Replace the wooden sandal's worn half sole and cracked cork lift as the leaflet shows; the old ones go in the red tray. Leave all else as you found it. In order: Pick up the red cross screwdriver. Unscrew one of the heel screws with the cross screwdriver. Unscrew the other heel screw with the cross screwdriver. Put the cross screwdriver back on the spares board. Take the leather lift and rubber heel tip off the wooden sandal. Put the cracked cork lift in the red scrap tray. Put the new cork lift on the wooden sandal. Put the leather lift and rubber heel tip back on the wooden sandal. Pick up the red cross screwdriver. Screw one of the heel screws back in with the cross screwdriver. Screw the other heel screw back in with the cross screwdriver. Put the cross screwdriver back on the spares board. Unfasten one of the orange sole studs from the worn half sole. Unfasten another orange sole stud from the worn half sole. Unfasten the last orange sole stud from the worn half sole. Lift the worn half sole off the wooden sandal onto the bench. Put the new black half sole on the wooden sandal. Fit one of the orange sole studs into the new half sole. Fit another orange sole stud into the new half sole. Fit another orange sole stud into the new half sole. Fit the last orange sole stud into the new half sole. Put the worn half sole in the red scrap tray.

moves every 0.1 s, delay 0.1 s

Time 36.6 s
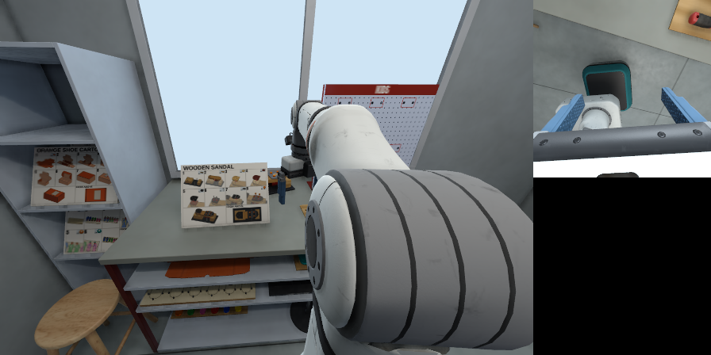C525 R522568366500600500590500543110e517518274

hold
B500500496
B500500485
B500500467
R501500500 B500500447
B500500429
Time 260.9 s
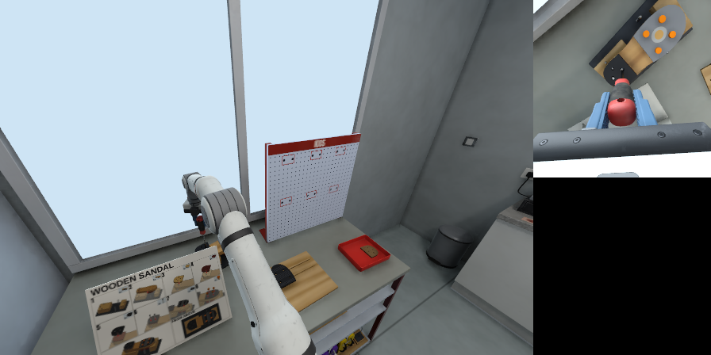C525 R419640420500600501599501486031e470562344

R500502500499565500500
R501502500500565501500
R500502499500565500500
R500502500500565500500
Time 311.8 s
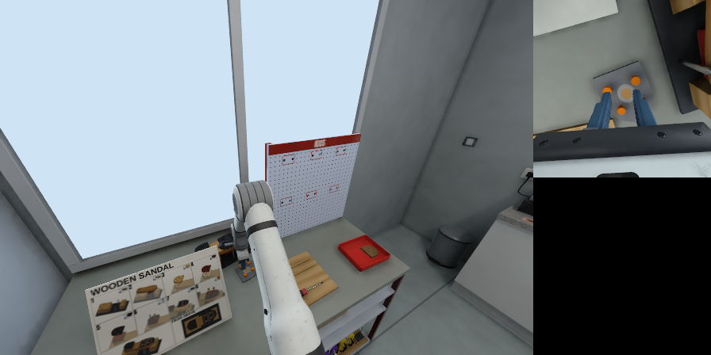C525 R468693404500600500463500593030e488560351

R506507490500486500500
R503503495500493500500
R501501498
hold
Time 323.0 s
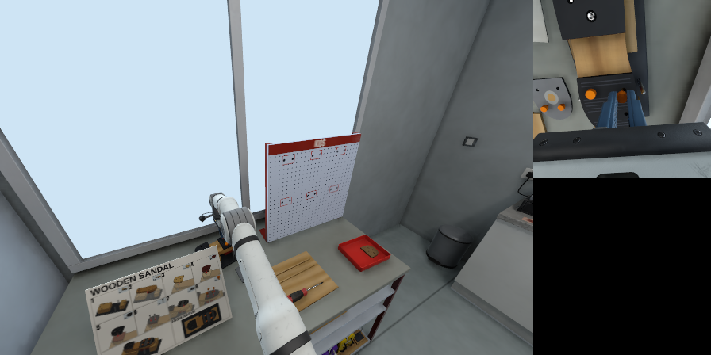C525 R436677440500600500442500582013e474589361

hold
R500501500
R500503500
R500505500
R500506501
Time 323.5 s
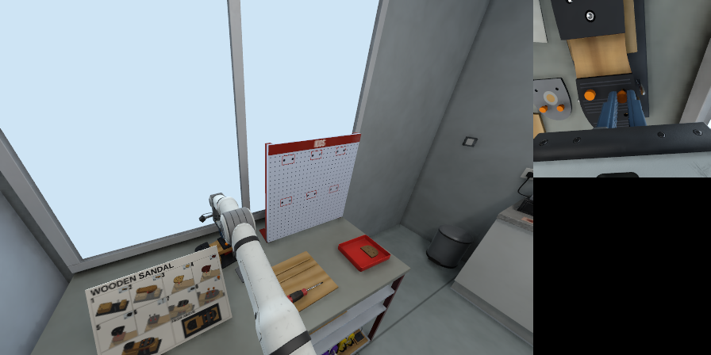C525 R435678440500600500442500582013e474590361

R499505501
R500507500
R500507500
R500506500
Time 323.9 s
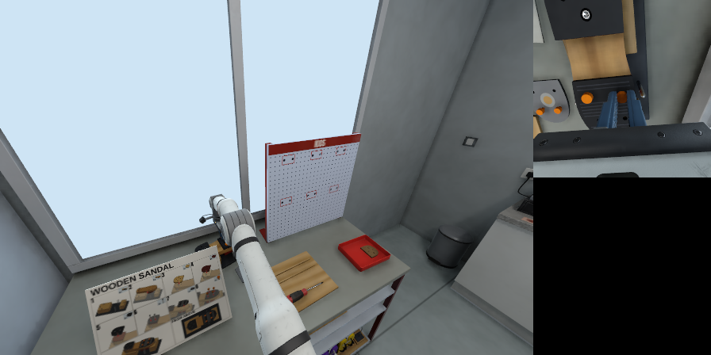C525 R435680440500600500442500582013e474591361

R500505500
R500506500
R500507500
R500509500
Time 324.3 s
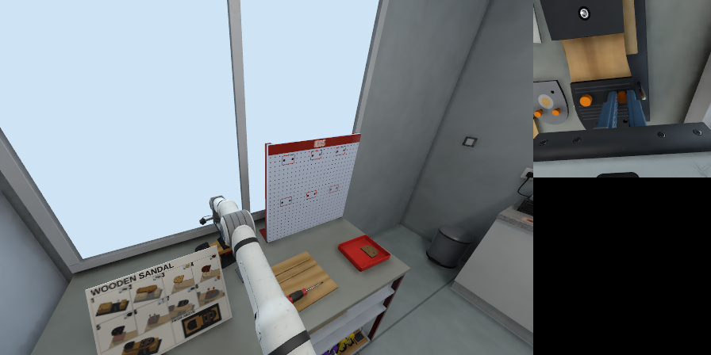C525 R435682441500600500442500582013e474592362

R500501501
hold
hold
hold
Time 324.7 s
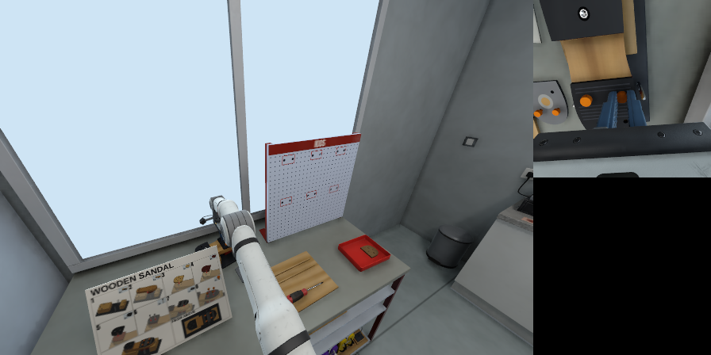C525 R435682441500600500442500582013e474593362

hold
hold
R500501500500500500515
hold
hold
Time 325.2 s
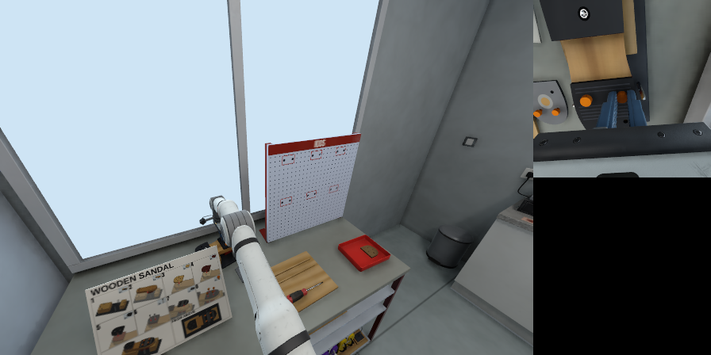C525 R435682441500600500442500582018e474593362

hold
hold
R500495499
R501491499
R508485494
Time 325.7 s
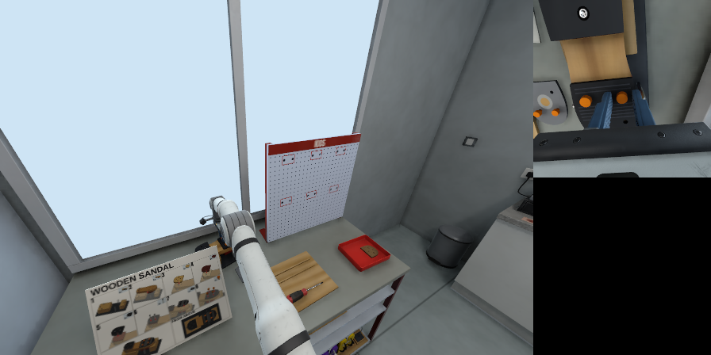C525 R435682441500600500442500582028e474593362

R519482486500500500505
R534486475
R546496465
R552506460
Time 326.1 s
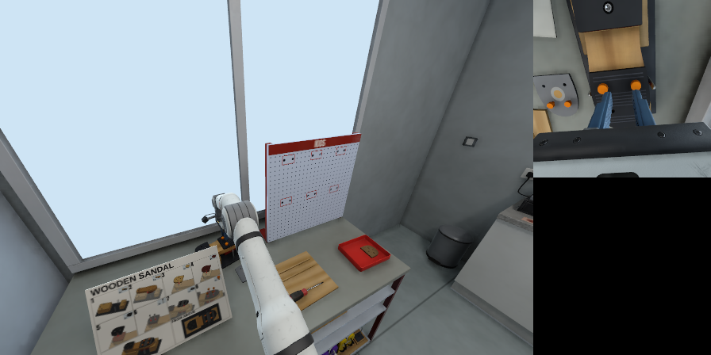C525 R442676436500600500442500582028e478579358

R553510460500500500505
R550521462500500500505
R546532465
R539537470499500499497
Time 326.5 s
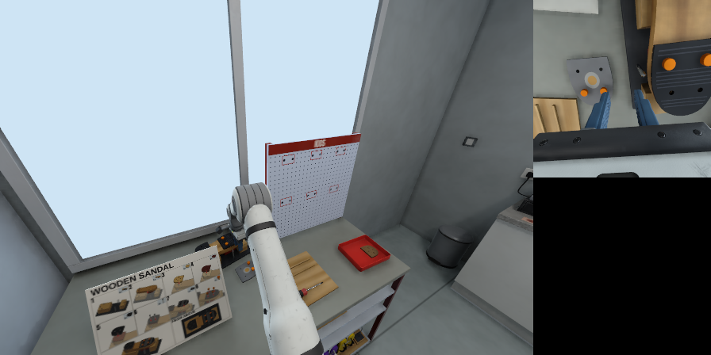C525 R463680420499600501442499582033e488562353

R533534475
R525526481
R517518487
R509509493
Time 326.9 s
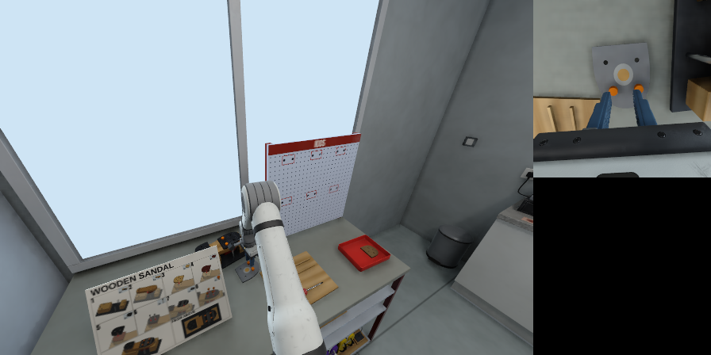C525 R477694410500600500442500582030e493562354

hold
hold
R500500500
hold
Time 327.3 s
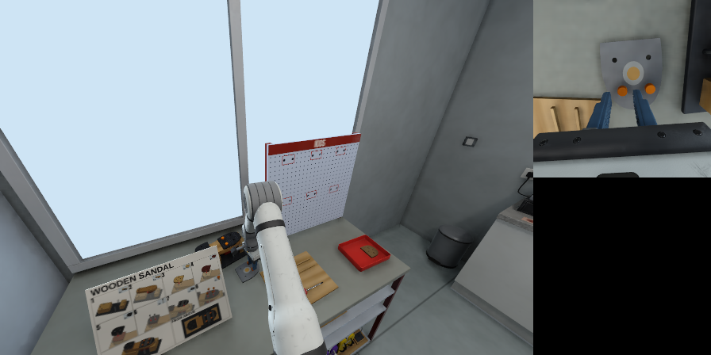C525 R479696408500600500442500582030e494562355

R500502500
R500507500
R500512500
R500514501
